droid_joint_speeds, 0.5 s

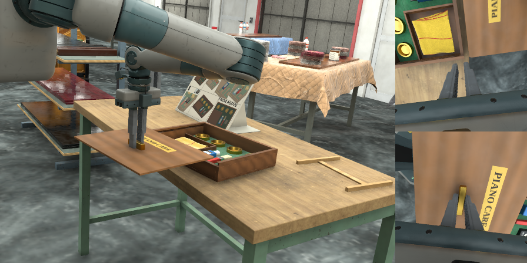R joints 75 29 -101 132 67 -86 16, 389 -89 99, 0 0 -100, 100 -1 0, 16. L joints 82 28 -90 105 82 -88 -13, 573 87 181, 0 0 -100, -100 0 0, 14. Torso joints 843. Base. Camera -357 -1134 526, 66 70 -28, 74 -67 9

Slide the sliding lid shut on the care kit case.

[-0.06, -0.01, -0.03, -0.05, -0.07, 0.03, -0.03, 1.00, 0.00, 0.00, 0.00, 0.00, 0.00, 0.00, 0.00, 0.89, 0.000, 0.000, 0.000, 0.000]
